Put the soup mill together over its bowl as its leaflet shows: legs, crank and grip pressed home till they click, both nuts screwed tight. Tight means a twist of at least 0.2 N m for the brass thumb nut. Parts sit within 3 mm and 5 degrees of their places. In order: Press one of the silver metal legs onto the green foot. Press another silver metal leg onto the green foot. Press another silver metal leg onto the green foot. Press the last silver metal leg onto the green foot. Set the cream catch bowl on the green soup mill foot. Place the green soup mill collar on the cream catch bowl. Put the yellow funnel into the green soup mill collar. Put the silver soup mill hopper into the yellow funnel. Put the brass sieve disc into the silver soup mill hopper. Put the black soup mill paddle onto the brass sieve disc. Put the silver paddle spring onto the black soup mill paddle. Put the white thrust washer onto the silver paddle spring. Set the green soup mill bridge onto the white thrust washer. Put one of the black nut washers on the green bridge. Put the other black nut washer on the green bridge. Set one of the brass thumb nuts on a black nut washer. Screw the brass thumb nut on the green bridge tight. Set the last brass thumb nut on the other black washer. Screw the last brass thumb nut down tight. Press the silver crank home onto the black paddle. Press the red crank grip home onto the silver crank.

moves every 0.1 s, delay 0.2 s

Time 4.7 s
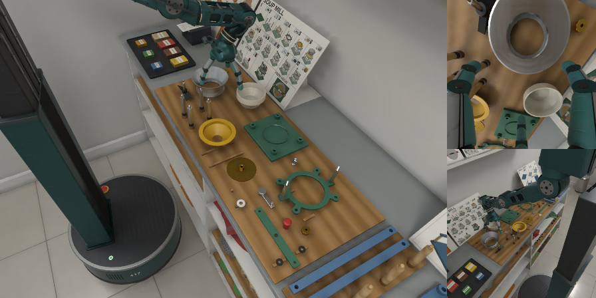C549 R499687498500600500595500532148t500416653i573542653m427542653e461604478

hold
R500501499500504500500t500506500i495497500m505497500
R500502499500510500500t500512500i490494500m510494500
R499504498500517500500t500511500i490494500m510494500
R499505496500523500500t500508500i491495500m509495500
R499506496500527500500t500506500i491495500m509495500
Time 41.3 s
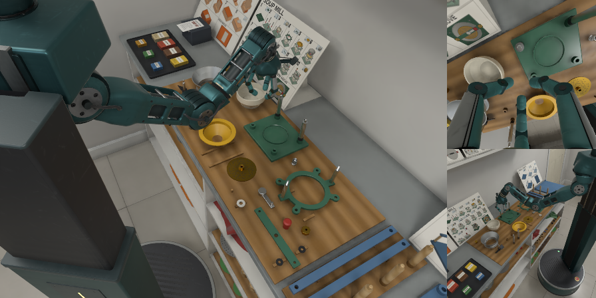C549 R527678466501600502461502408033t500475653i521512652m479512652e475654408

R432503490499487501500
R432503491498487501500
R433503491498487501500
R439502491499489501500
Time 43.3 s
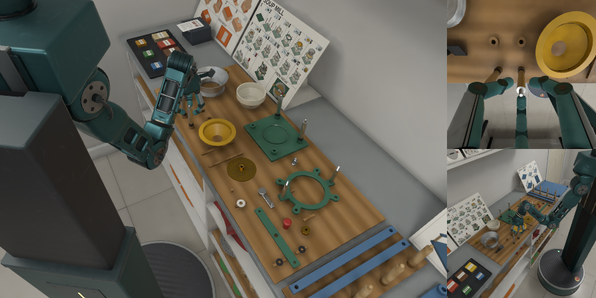C549 R470692458500600500498500400033t500475653i521512652m479512652e446674394

hold
Rt500505500i496498500m504498500
hold
Rt500505500i496498500m504498500
Rt500505500i496498500m504498500
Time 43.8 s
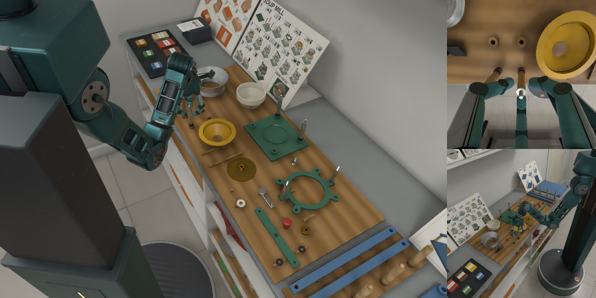C549 R470692458500600500498500400027t500479653i519511652m481511652e446674394

Rt500505500i496498500m504498500
Rt500505500i496498500m504498500
Rt500505500i496497500m504498500
Rt500505500i496497500m504498500
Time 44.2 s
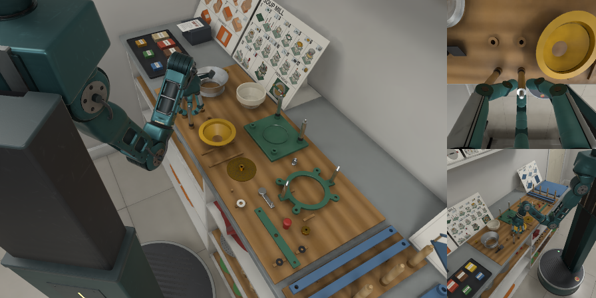C549 R470692458500600500498500400016t500485653i515509653m485508652e445674394

Rt500500499i500500499m504498500
Rt500507496i491495495m508495495
Rt500515492i482489489m517490489
Ri481489489
hold
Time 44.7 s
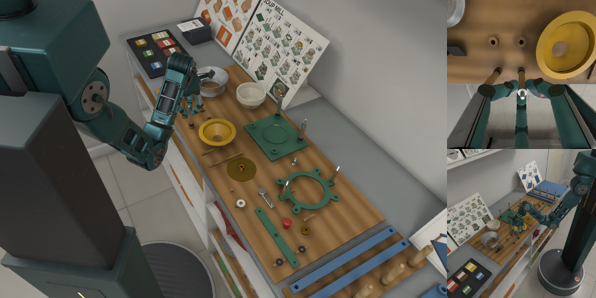C549 R470692458500600500498500400012t500487652i513508652m488507652e445674394

R500496500i482490489
R500488500
R501481500
R503478499500501500500
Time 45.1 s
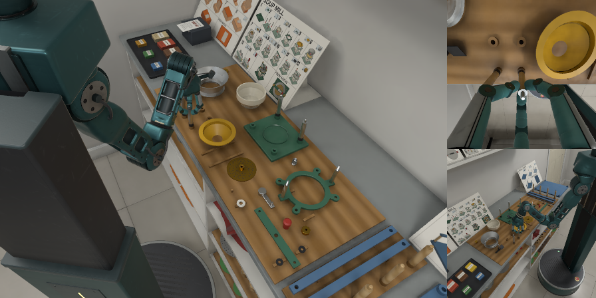C549 R470690458500600500498500400010t500488652i513508652m489507652e446674395

R510479495500503500500
R522482491500505500500i481489489m517491490
R535486485499509500500t500515491i479488486m519490487
R547488481499512500500t500517490i477486484m521488485
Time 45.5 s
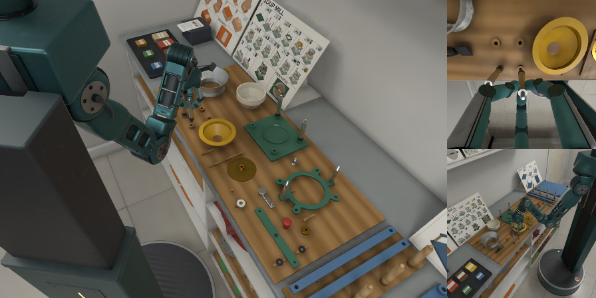C549 R474681456500600500494500400010t500488652i513508652m489507652e450671399

R554491477499514500500t500518490i476486484m522488485
R558494475499514500500
R560496475499515500500i476486483
R560498475500515500500
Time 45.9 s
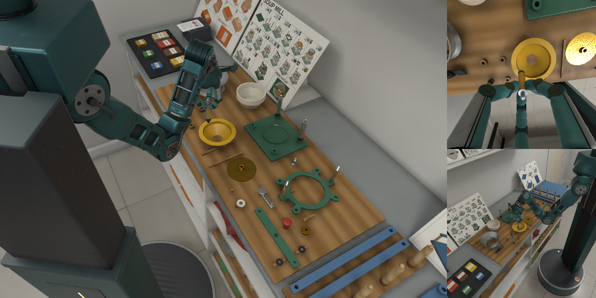C549 R493678448499600499477499403010t500489652i513507652m489506651e461668397

R559498474500515500500
R560498474499515500500
R558499475499515500500
R554499477499514499500
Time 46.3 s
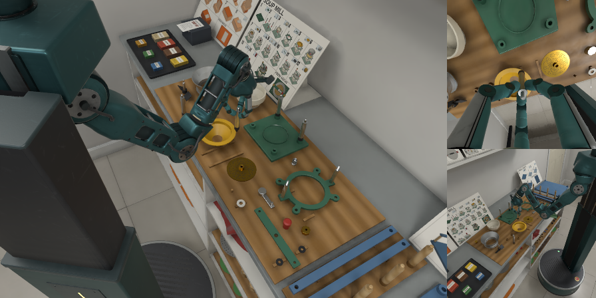C549 R518677437498600499457498410010t500488652i513507652m489506651e474663394

R545500481499512499500
R535501485500509499500
R523506490500506499500
R511511496
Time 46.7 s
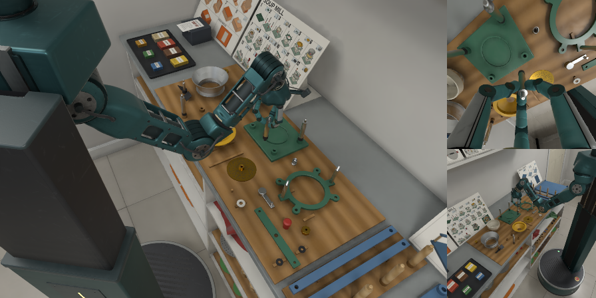C549 R539677427497600498440497420010t500488652i513507652m489506651e484657390

R502511500
R499506500t500512494i482489489m516492491
Ri482489489m515493491
Ri482489489m516493491
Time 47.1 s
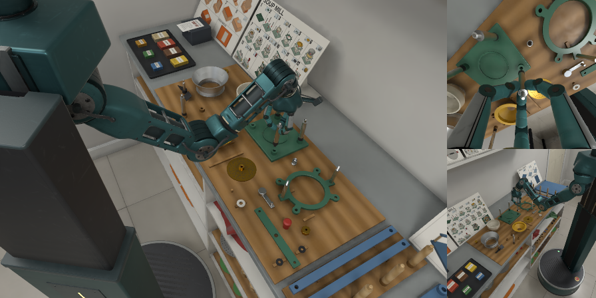C549 R544681426498600498437497422010t500488652i513508652m489506652e483658389

Ri482489489m516493490
R500504501i482489489m516493490
R499511501500500498500i482489489m516493491
R499515501499500497500i482489489m516493491
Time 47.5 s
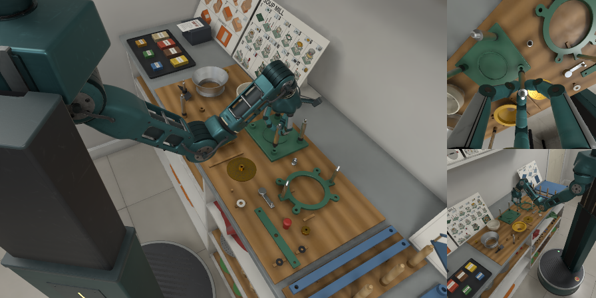C549 R544682426498600498437498422010t500488652i513508652m489506652e483658389

R499515501t501512494i482489489m516493491
R500513500t501512494i482489489m516493491
R500513499t501513493i481488488m517492490
R500509499t501515492i479487486m519491488
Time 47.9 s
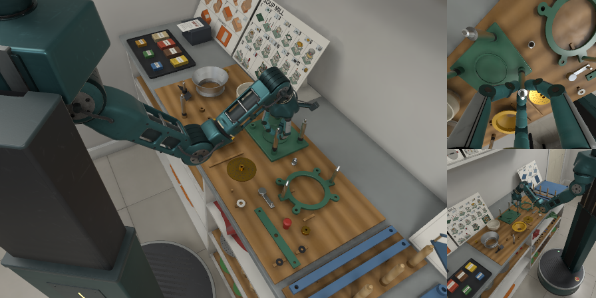C549 R544688426500600498437498422010t500488652i513508652m489506652e480661389

R499506500t501517491i477486484m521490486
R500503500t501518490i476485483m522489485
R500500500t501517490m522489485
R500498500i477485484m522490486
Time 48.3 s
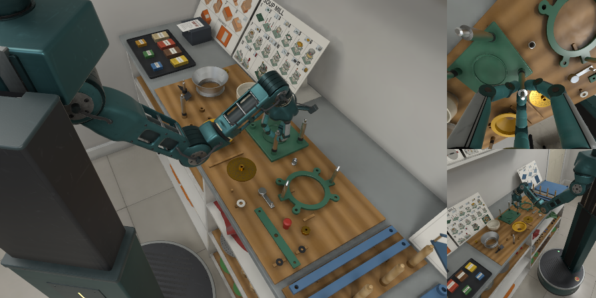C549 R544689426501600498438499422010t500488652i513507652m489506651e479661388

Ri477485484m522490486
Ri476485484m522490486
Rt501517490i476485483m522490485
Rt501517490i476485483m522490485
Rt500509496i487492493m512495494
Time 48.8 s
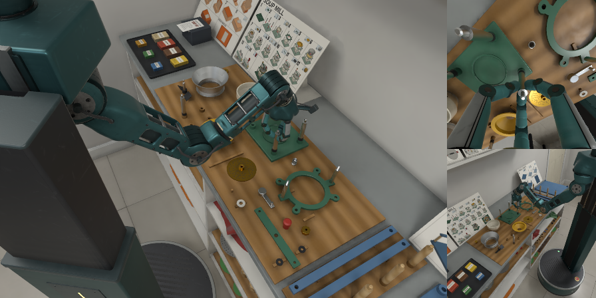C549 R544688426500600498437498422011t500488652i513508652m489507652e480661388

Rt500499500i499500500m501500500
Ri501500500m499500500
Rt500499499i501501499m499501499
Rt500499499i501501499m499501499
Rt500498500i502501500m498501500
Rt500490500i507504500m492504500
Rm493504501
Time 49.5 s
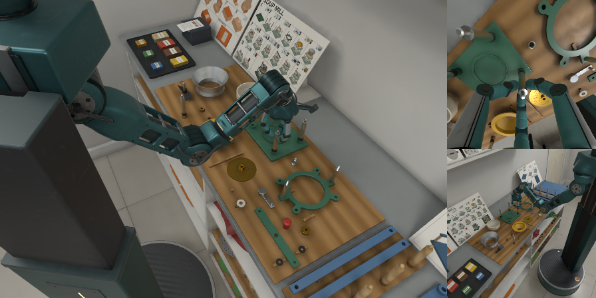C549 R544688426501600498437499422016t500485652i516509652m486508652e480661388

Ri504502500
hold
Rt500499501m498501500
hold
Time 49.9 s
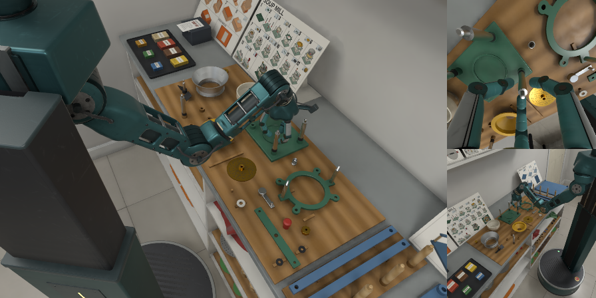C549 R544688426501600498437498422033t500475652i521512652m479512652e480661388

hold
R500491500
R499482500
R497477502500499500500
R492480504500498501500
R482486510500495500500
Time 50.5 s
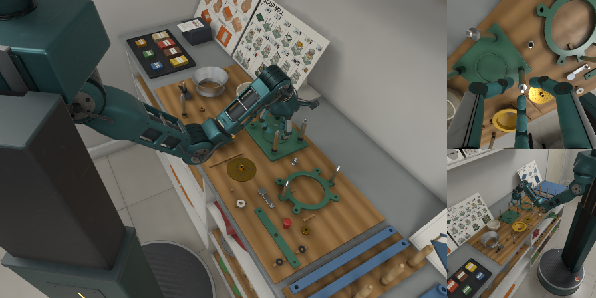C549 R543682426501600498438499422033t500475653i521512652m478513652e481660389

R470493517500492500500
R457497525500488501500
R448498529501486501500
R443501531501485500500
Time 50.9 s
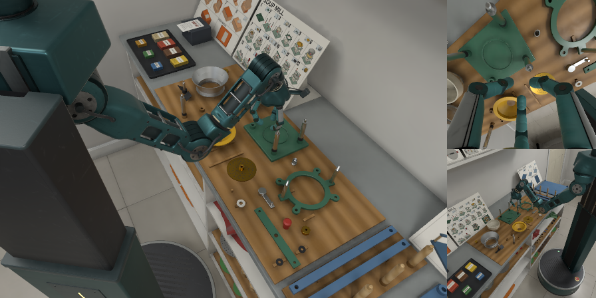C549 R532678433501600498447499415033t500475653i521512652m478513652e477661393

R442502532500484500500
R442502532500484501500
R443502533501484501500
R443502532501484501500
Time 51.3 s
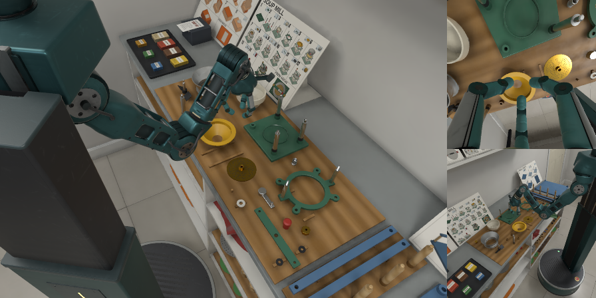C549 R507678447502600499468499405033t500475653i521512652m478513652e466666398

R442501532500484501500
R442502532500485501500
R444502532501485501500
R450502528501486501500
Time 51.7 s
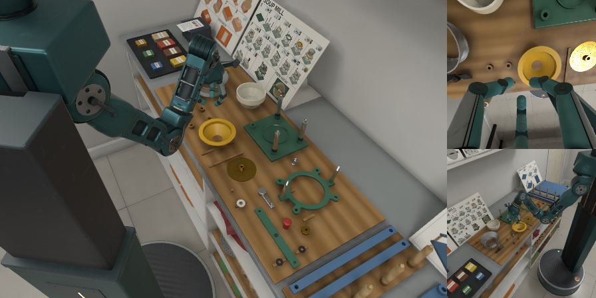C549 R480679462501600499493500400033t500475653i521512652m478513652e455667404

R458501524500488501500
R469501517500492501500
R479500512501494501500
R489500506
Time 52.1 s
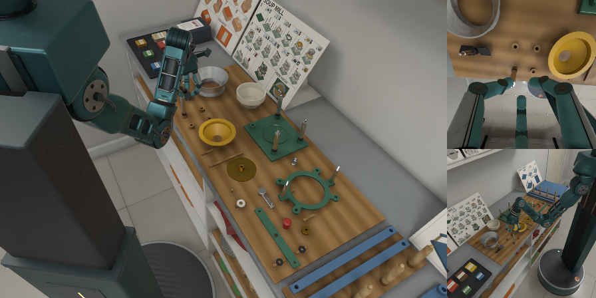C549 R465680471501600499508499400033t500475653i521512652m478513652e448667409

hold
hold
hold
R501509499
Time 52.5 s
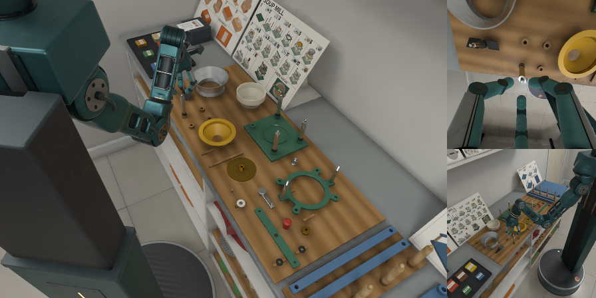C549 R462680473500600500511500401033t500475653i521512652m478513652e447667409

R501517499500499500500
R501522499
R501522499
R500520499
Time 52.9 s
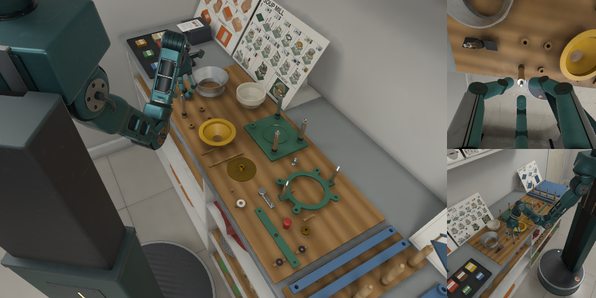C549 R462687473500600500512500401033t500475653i521512652m478513652e446669406

R500514500
R500507500
R500502500
hold
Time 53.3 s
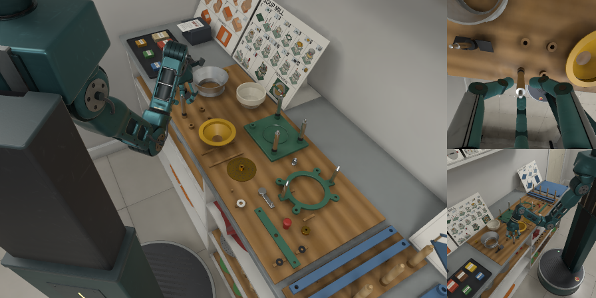C549 R462692472500600500512500401033t500475653i521512652m478513652e445670403

hold
Rt500506500i496498500m504498500
hold
Rt500506500i496498500m504498500
Rt500506500i496498500m504498500
Rt500505500i496498500m504498500
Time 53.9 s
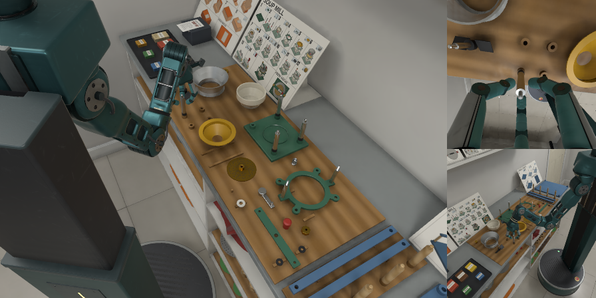C549 R462692472500600500512500401025t500481653i518511652m481511652e445671403

Rt500506500i496498500m504498500
Rt500506500i496497500m504498500
Rt500506500i496497500m504498500
Rt500504498i495497498m504497498
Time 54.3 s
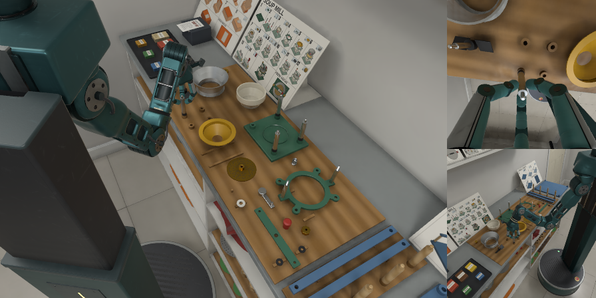C549 R462692472500600500512500401014t500487653i514508653m485508652e445671403

Rt500511494i486492492m514492492
Rt500517489i478487485m522488485
Rt500519488i476486483m523487484
Rt500518489
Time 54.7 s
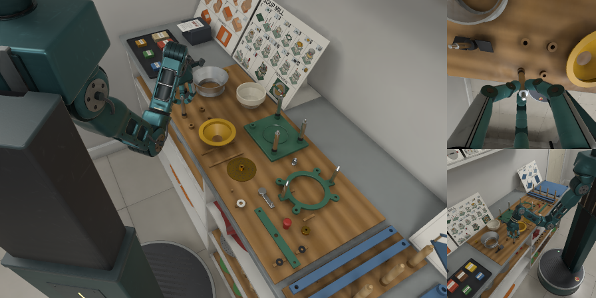C549 R462692472500600500512500401010t500490653i513507653m487508652e445671403

Rt500517490
hold
hold
R500492500
R500484500
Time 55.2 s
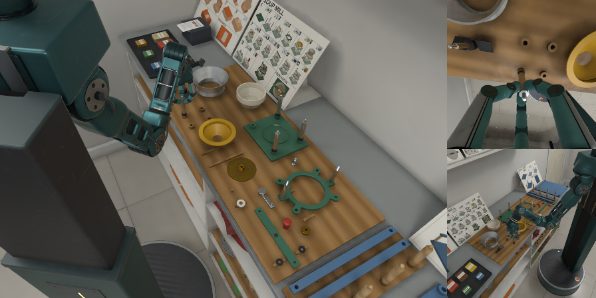C549 R462692472500600500512500401009t500491652i513507652m487507652e445671403

R502479500
R505479499499501501500
R516483496499504500500
R529489493499507500500
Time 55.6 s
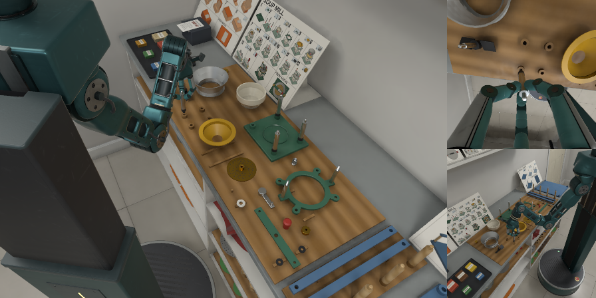C549 R464683472500600500510500401009t500491652i513507652m487507652e447668407

R543491491499510500500
R554492489498513500500
R560492487498514500500
R563493486498515500500
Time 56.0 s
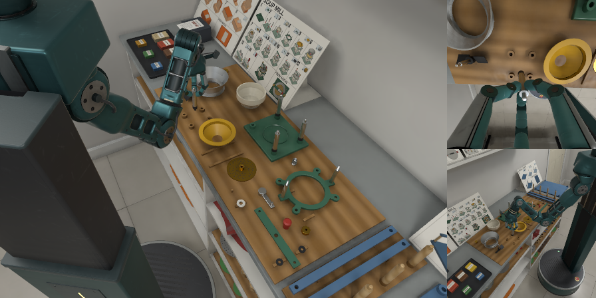C549 R480680468500600499497499400009t500491652i513507652m487507652e455665408

R564494485498515499500
R563495485498515499500
R560496487499514499500i476487483m523488485
R554497488499512500500i476487483m523489485
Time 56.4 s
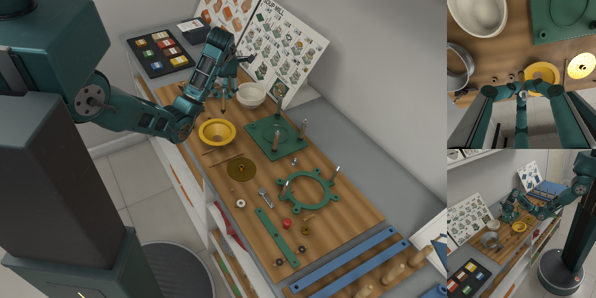C549 R510677461498600495472495404009t500491652i513507652m487507652e468659408

R543499490499510500500i476487483m523489485
R531502493499507499500i476487483m523489485
R517507497499504499500t500516490i476487483m523489485
R507511499500502499500i476487483m523489485
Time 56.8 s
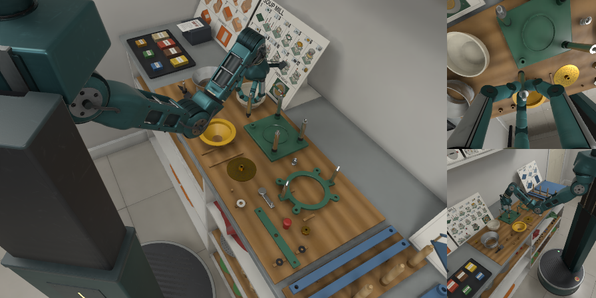C549 R526677457497600494461494408009t500491652i513507652m487507652e478653407

R501509500i476487483m523489485
Ri476487483m523489485
Ri476487483m523489485
Ri476487483m523489485
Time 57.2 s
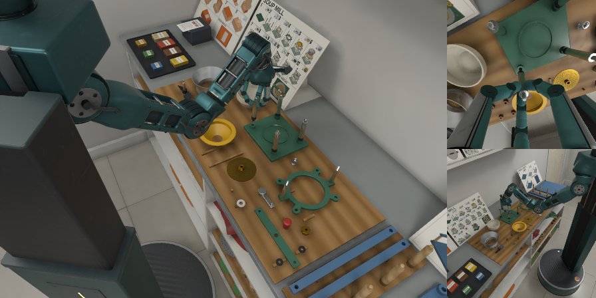C549 R528681457498600494459494409009t500490652i513507652m487507652e478653406

R499501500i476487483m523489485
R499507500500500499500i476487483m523489485
R499513500i476487483m523489485
R499515500i476488483m523489485
R499514500i476488483m523489486
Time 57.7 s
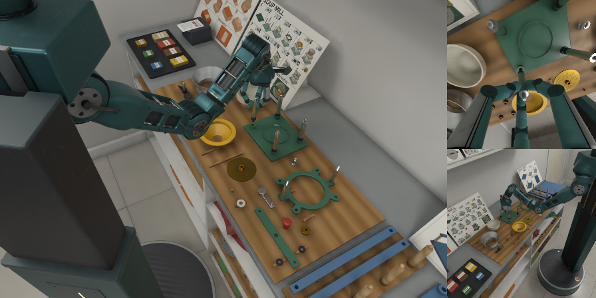C549 R528683457499600494459494409009t500490652i513507652m487507652e477655405

R499513500i476488483m523489485
R500511500500500499500i475487483m523489485
R500506500i475487483m523489485
Rt500516491i476488483m523490485
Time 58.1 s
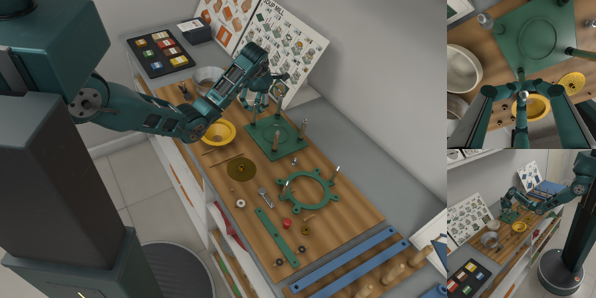C549 R527688457499600494459494409009t500491652i513507652m488507651e475657404

R500500500i476488483m523490486
R500497500i476488483m523490486
Ri475488483m523490486
R500497500i475487483m523490486
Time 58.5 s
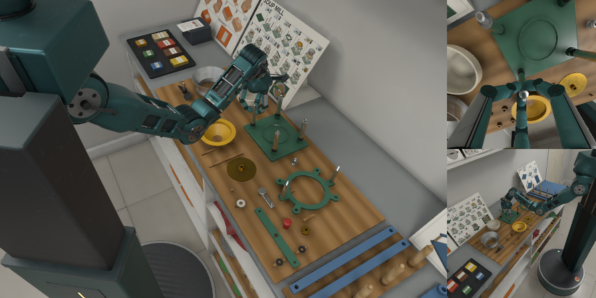C549 R527689457499600494459494409009t500491652i513507652m488507651e475657404

Ri475488483m523490485
Ri475488483m523490486
R500499500i475488483m523490486
Ri475488483m523490486
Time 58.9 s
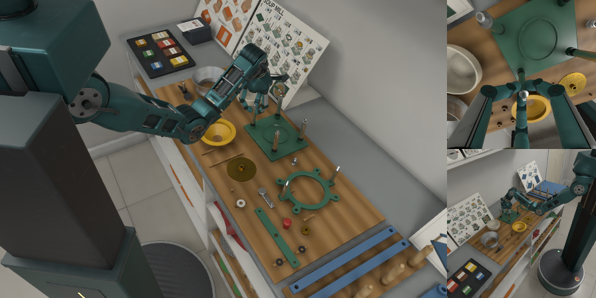C549 R527689457499600494459494409009t500490652i513507652m488507652e475657404

Ri475488483m523490485
Ri475488483m523490485
R500500500i475488483m523490485
Ri475488483m523490486
Ri475488482m523490485
Ri475488482m523490485
Rt500515491i476488483m522491486
Rt500507496i488494493m511495494
Rt500499500i500500501m500500501
Ri501500500m499500500
Rt500499500i501501500m499501500
Rt500498500i501501499m499501499
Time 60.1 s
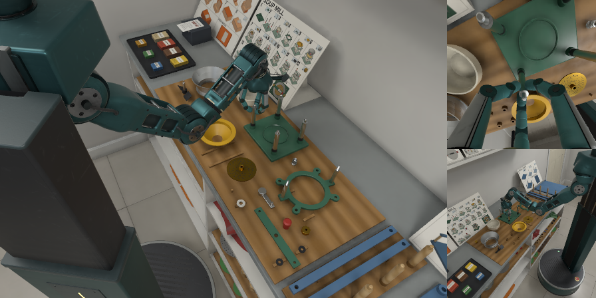C549 R527688457500600494459495409013t500489652i515508653m486508652e475657404

Rt500497499i502501499m498501499
Rt500489500i508504500m491505500
Rt500489500
Rt500492501i504502501m495503501
Rm500500501
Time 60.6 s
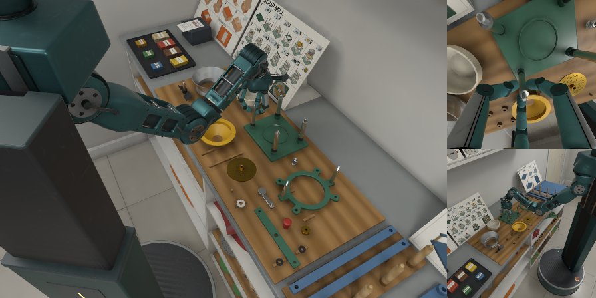C549 R527689457499600494459494409030t500479652i520512652m479512652e475657404

R500494500
R500484500t500499500
R500477500
R500475500
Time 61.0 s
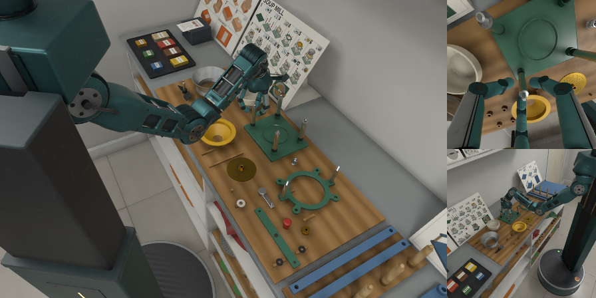C549 R527687457499600494459494409033t500476653i521512653m479512653e476656405

R500482500
R500491500
R500498500
hold
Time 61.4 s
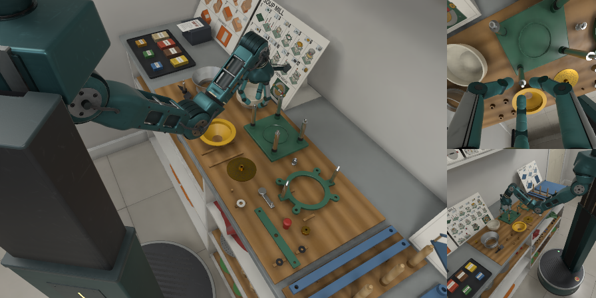C549 R527678457500600494459495409033t500475652i521512653m479512653e478653407

hold
R500500506t500494500i505503500m495503500
R499499514t500489500i510506500m490506500
R499499526501500500500t500485500i514508500m486508500
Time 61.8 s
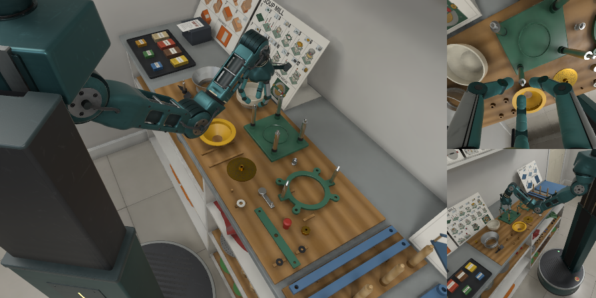C549 R527678458499600494459495409035t500474652i522513653m478513653e478653407

R499498537502500500500t500483500i515509500m484509500
R498498547503499500500t500483500i516509500m484509500
R498497553503499499500t500483500i516509500m484509500
R498497551503500499500t500483500i516509500m484509500
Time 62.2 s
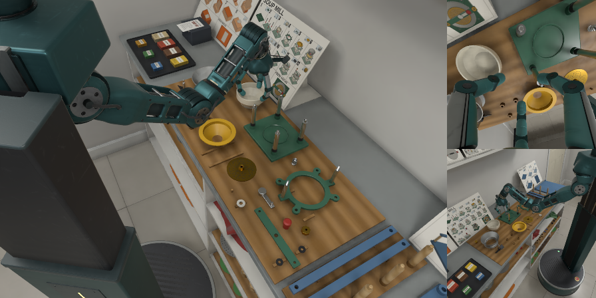C549 R527678472499600496460496409076t500453653i539523653m460523653e478646415

R498497546t500483500i516509499m484509499
R499498536502500499500t500482500i516509499m484509499
R500498525502500499500t500487500i514508499m486508499
R500499514502500499500t500490500
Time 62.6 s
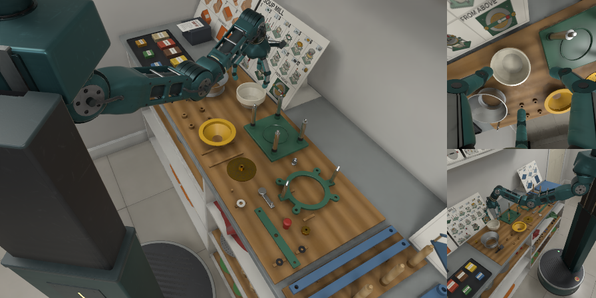C549 R526677492500600498460498408122t500430653i559534653m441534653e479631426

R500499506t500494500
hold
Rt500500499
hold
